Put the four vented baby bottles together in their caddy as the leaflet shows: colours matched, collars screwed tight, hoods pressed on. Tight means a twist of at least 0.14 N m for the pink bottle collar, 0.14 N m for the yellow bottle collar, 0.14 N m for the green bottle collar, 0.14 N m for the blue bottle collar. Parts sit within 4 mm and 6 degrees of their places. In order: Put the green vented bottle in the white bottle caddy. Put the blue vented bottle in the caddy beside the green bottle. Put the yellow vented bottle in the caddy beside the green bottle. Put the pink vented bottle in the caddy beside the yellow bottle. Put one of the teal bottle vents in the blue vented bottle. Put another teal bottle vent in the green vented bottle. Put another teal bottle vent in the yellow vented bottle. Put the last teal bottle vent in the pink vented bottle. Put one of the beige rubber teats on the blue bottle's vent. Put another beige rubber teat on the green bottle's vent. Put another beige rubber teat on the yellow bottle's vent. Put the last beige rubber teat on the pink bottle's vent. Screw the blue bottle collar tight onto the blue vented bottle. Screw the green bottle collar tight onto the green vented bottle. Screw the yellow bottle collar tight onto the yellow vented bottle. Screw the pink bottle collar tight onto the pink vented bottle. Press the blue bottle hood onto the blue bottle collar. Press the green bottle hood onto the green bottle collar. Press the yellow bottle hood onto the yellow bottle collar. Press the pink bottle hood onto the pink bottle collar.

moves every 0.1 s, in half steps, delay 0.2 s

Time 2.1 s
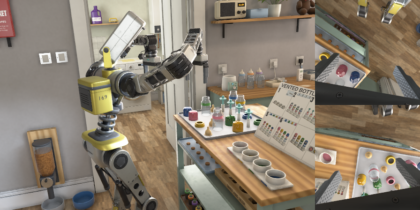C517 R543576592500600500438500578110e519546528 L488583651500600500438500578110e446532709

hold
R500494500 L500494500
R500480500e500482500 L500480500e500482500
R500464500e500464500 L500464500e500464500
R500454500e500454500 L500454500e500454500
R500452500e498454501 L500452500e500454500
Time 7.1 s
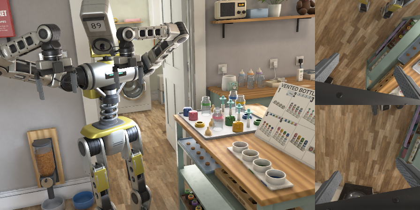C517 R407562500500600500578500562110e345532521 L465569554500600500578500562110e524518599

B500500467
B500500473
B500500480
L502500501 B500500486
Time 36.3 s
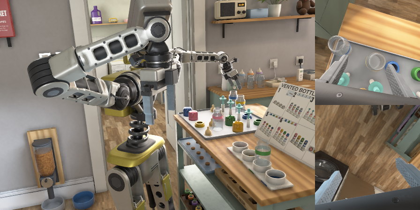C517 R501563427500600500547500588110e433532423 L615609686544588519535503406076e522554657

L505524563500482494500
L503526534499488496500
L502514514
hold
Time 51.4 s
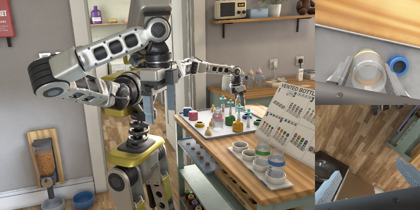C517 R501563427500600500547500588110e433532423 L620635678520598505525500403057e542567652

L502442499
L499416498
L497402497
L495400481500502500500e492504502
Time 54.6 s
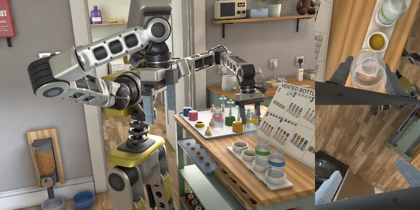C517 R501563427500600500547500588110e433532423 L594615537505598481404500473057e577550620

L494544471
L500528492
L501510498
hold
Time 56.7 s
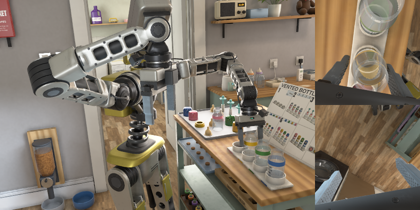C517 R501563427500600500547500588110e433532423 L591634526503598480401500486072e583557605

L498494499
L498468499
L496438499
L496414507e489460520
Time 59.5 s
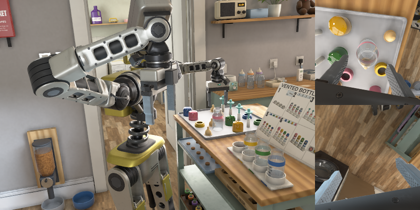C517 R501563427500600500547500588110e433532423 L573616616500600500401500486076e515572657

L498576501e494500502
L500560500e502504499
L502538501e504504499
L502518501
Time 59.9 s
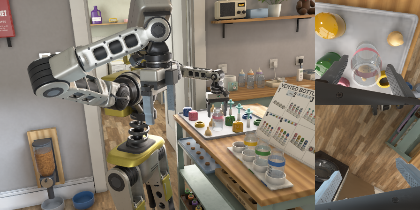C517 R501563427500600500547500588110e433532423 L573632616500600500401500486076e514571658

hold
hold
L500498500500500500460
L500500500500500500460
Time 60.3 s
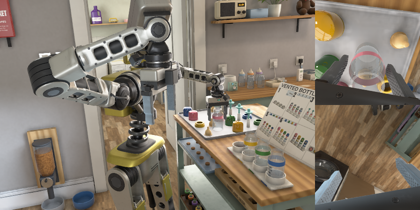C517 R501563427500600500547500588110e433532423 L573636616500600500401500486076e514572657

L500500500500500500460
L500500500500500500490
L501498496500500500490
L503484472500500500490
L508470446
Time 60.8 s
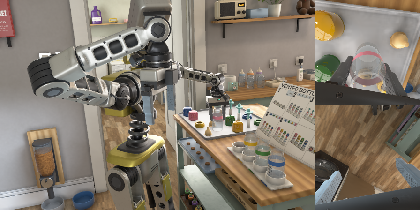C517 R501563427500600500547500588110e433532423 L573636616500600500401500486057e514572657

L516462423
L524460406
L524464400
L519470397
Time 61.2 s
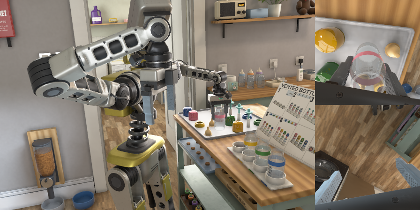C517 R501563427500600500547500588110e433532423 L575630606500600500401500486057e524570657

L517474396
L516478394
L515486396
L513490399e590462421
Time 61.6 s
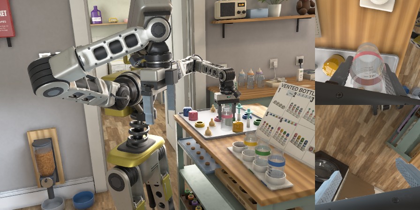C517 R501563427500600500547500588110e433532423 L579624584500600501401500486057e549563649

L517492396e584460412
L521492397e575466402
L517508419e553482421
L512520447
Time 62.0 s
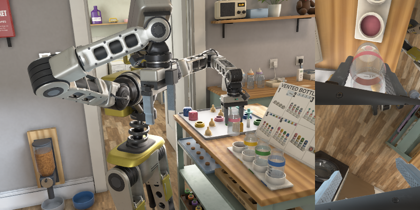C517 R501562427500600500547500588110e433532423 L583621561500600500401500485057e569555631

L506516476
L502506493
hold
hold
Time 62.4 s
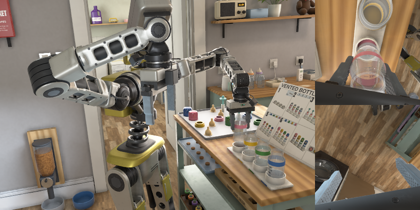C517 R501563427500600500547500588110e433532423 L585623548500600500401500486057e578552618

L501520502
L503540503
L502544501
L502534499
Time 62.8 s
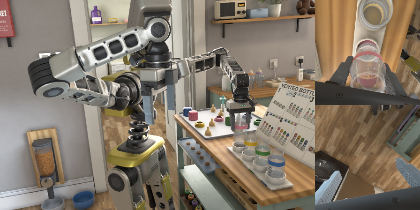C517 R501563427500600500547500588110e433532423 L585625549500600500401500486057e578553618

L500526500
L501520502
L502510499
hold
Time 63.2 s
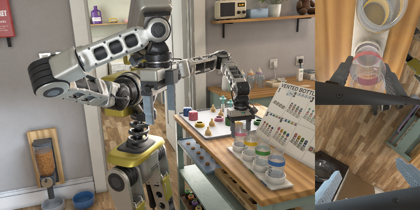C517 R501563427500600500547500588110e433532423 L586633549500600500401500486057e579556617

hold
hold
L500504500500500500514
L500504500500500500513
hold
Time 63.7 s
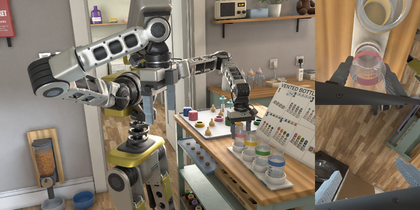C517 R501563427500600500547500588110e433532423 L586634549500600500401500486057e579557617

hold
L501480502
L501450502
L499422504
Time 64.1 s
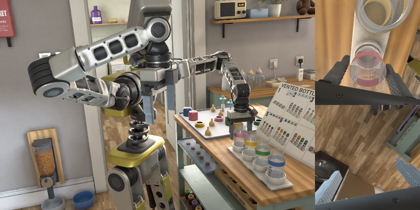C517 R501563427500600500547500588110e433532423 L586634549500600500401500486070e579557617

L500406506e486464516
L509412526
L525432560502502499500
L536458585500504500464
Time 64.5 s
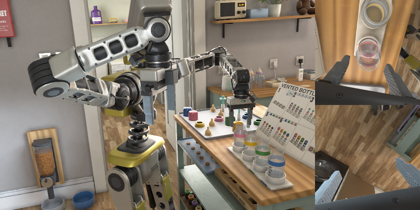C517 R501563427500600500547500588110e433532423 L586617550500600500401500486070e577552620

L541478595500504500500
L539492597502504501500
L540504599502506499500
L540514601
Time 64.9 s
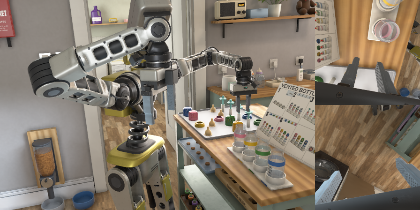C517 R501562427500600500547500588110e433532423 L594609568500600500401500488034e567553633

L540522601500504500500
L542526600
L545526602502504499500
L545524602502504499500
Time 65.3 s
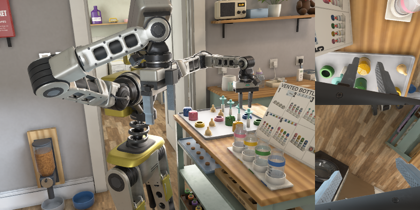C517 R501563427500600500547500588110e433532423 L603612590500600499400500492034e556559644

L542522598502504499500
L537520587500504500500
L532516572500504500500
L522510548
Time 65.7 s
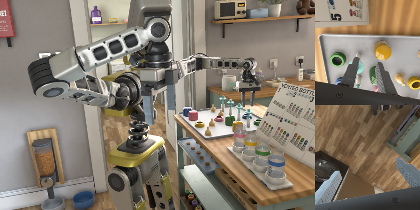C517 R501563427500600500547500588110e433532423 L612617611500600500400500494034e550562648

L510504520
L503500503501500498500
hold
hold
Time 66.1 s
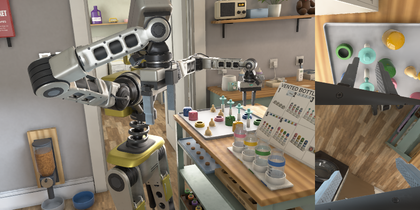C517 R501563427500600500547500588110e433532423 L616619620499600500400499496034e549563648

hold
L500520500
L500540500
L500540500
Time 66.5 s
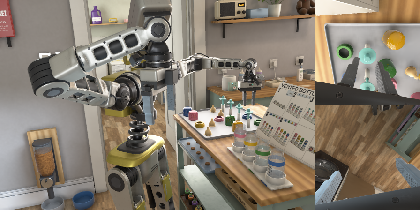C517 R501563427500600500547500588110e433532423 L616619620501600500400501496034e549563648

L502526499
L500512500
L500504500
hold
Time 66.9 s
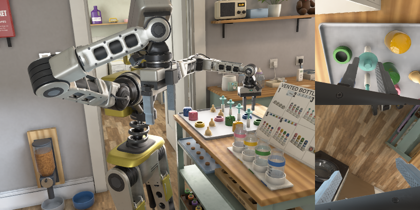C517 R501563427500600500547500588110e433532423 L616626620500600500400500496034e550563648

L500500500500500500466
hold
hold
hold
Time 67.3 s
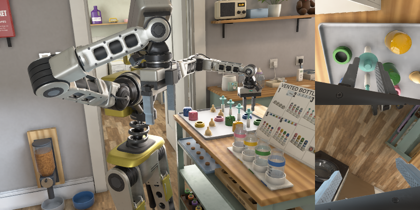C517 R501563427500600500547500588110e433532423 L616627620500600500400500496017e550563648

L500494500
L502468499
L503434497
L499408488
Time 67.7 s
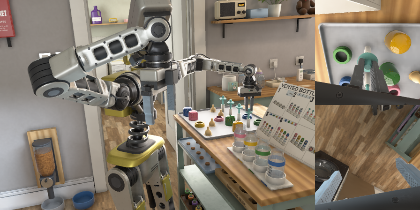C517 R501563427500600500547500588110e433532423 L616626620500600500400500496014e550563648

L495396474
L492408448
L489428424501498502500
L490452405
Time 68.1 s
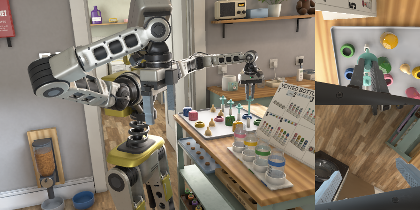C517 R501563427500600500547500588110e433532423 L615606616501600500400501496015e550562648

L492468396500498500500
L488472391500498500500e545472461
L487472392498498501500e546468456
L488476391498498501500e545470452
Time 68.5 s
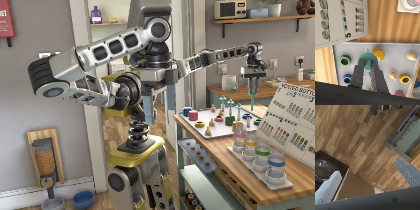C517 R501563427500600500547500588110e433532423 L613596595501600501400501494015e559558642

L488482391500496500500
L488486391
L488490389498498501500
L490494389498498501500
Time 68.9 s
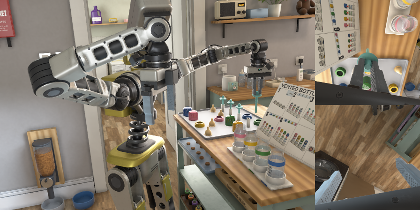C517 R501563427500600500547500588110e433532423 L611591572500600501400501492015e569551631

L489498387e540476418
L487496387500498500500e534474414
L485494388e529478409
L486494390498498501500e522484409
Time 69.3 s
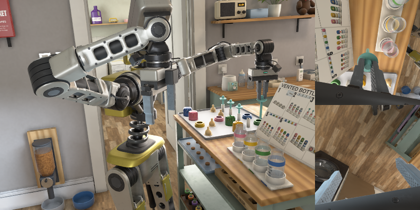C517 R501562427500600500547500588110e433532423 L608590547500600501400500491015e578546615

L487494392498496499500
L487496392
L487498392500498500500
L488498389500498500500
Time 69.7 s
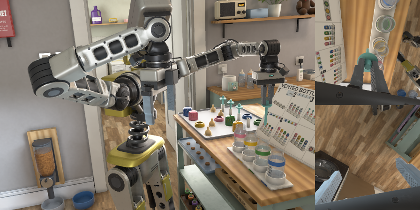C517 R501563427500600500547500588110e433532423 L605589526500600501401500489015e583542594

L489498385
L489498385498498499500
L490504391
L491516415499498498500
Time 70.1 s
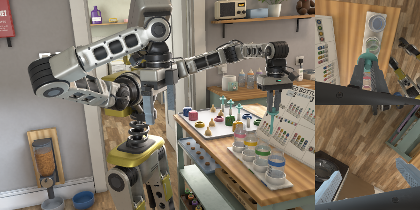C517 R501563427500600500547500588110e433532423 L602588502499600501401500487015e583541571

L495524445
L499518475
hold
hold
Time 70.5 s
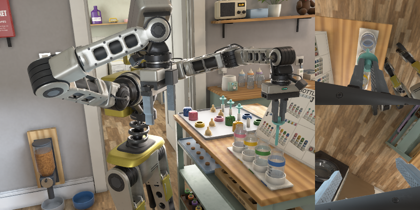C517 R501563427500600500547500588110e433532423 L600592483500600501401500486015e577544551

hold
L502530499
L501562498
L501584498
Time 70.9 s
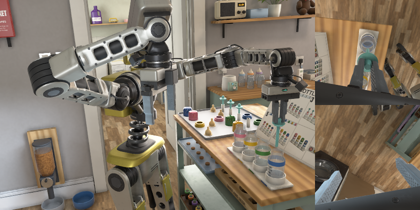C517 R501563427500600500547500588110e433532423 L600592483500600500401500486015e577544550

L501586498
L500574500
L500556500
L502538499
